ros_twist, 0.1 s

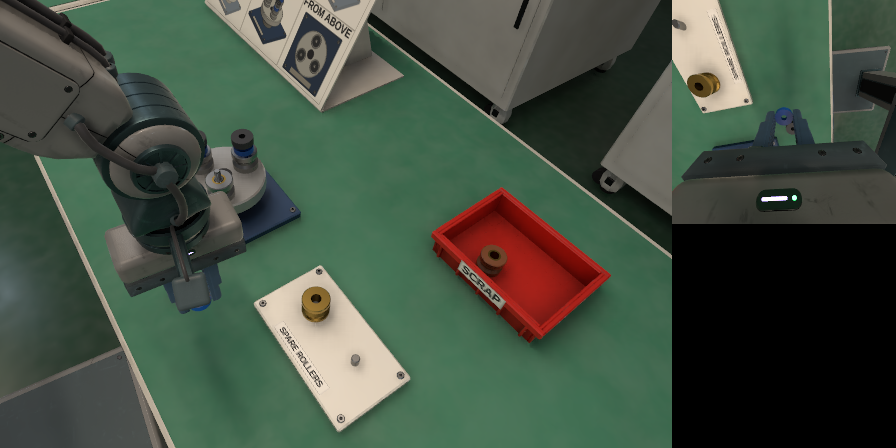R 411 -128 68, 0 -1 -100, -100 0 0, 25. Base. Camera 398 -411 528, 33 51 -79, 87 -48 5

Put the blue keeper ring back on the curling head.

twist: {linear: {x: 0.050, y: 0.094, z: 0.111}, angular: {x: -0.02, y: -0.02, z: 0.00}}
gripper: {position: 0.019}
cmd_vel: {linear: {x: 0.000, y: 0.000}, angular: {z: 0.00}}
